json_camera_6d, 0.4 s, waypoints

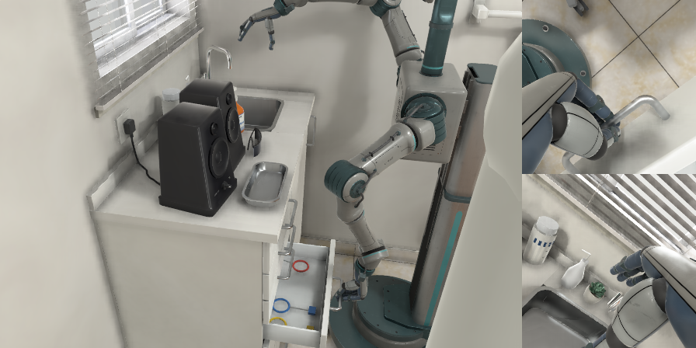R -19 -467 1571, -21 85 48, -97 -26 3, 93, tips 15 -10 122, 21 103 119, 4 105 123, -13 105 119, -28 102 98. L 259 409 1481, -78 43 46, -59 -74 -31, 0, tips 15 -45 120, 21 -55 121, 5 -51 123, -12 -54 119, -28 -58 107. Camera 1161, 0 -85 -53
{"right": {"position": [-0.019, -0.467, 1.571], "rotation": [-0.151, 0.461, -0.874, -0.966, -0.258, 0.031], "gripper": 0.093, "thumb": [0.015, -0.010, 0.122], "index": [0.021, 0.103, 0.119], "middle": [0.004, 0.105, 0.123], "ring": [-0.013, 0.105, 0.119], "little": [-0.028, 0.102, 0.098]}, "left": {"position": [0.259, 0.409, 1.481], "rotation": [-0.207, 0.510, -0.835, -0.595, -0.743, -0.307], "gripper": 0.000, "thumb": [0.015, -0.045, 0.120], "index": [0.021, -0.055, 0.121], "middle": [0.005, -0.051, 0.123], "ring": [-0.012, -0.054, 0.119], "little": [-0.028, -0.058, 0.107]}}

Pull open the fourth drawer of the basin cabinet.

{"right": {"position": [-0.018, -0.468, 1.571], "rotation": [-0.151, 0.461, -0.875, -0.966, -0.258, 0.031], "gripper": 0.093, "thumb": [0.015, -0.010, 0.122], "index": [0.021, 0.103, 0.119], "middle": [0.004, 0.105, 0.123], "ring": [-0.013, 0.105, 0.119], "little": [-0.028, 0.101, 0.098]}, "left": {"position": [0.340, 0.415, 1.467], "rotation": [-0.202, 0.516, -0.832, -0.665, -0.696, -0.270], "gripper": 0.000, "thumb": [0.022, -0.081, 0.094], "index": [0.020, -0.033, 0.110], "middle": [0.005, -0.037, 0.115], "ring": [-0.012, -0.049, 0.117], "little": [-0.027, -0.056, 0.108]}}
